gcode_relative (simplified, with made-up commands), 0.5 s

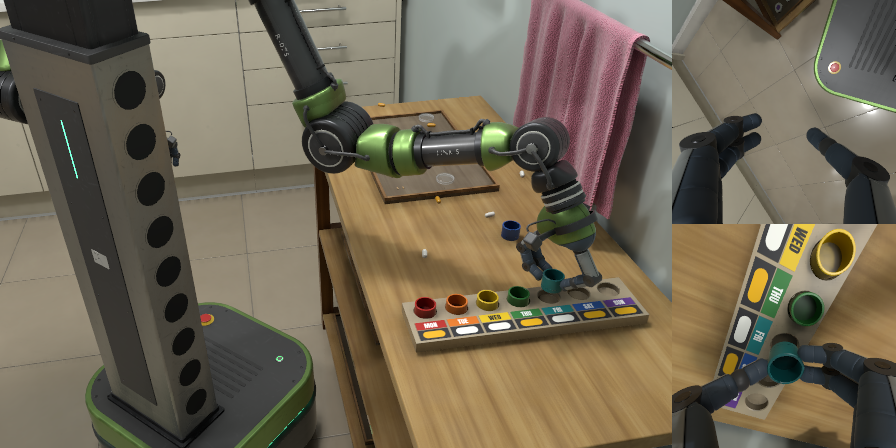R 131 -776 809, 1 2 -100, 28 96 3, 26, tips 0 -22 129, 12 21 130, -12 21 130. L 188 236 687, 34 5 -94, -93 -14 -34, 49, tips 0 34 146, 12 -33 147, -12 -33 147. Base. Camera -733 -982 1482, 67 49 -55, 58 -81 -3

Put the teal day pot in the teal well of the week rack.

T1 G91 G1 X-1.7 Y0.5 Z-19.8 A0.4 B-0.6 C0.0 S10.7
T2 G91 G1 X0.0 Y0.0 Z0.0 A0.0 B0.0 C0.0 S49.4
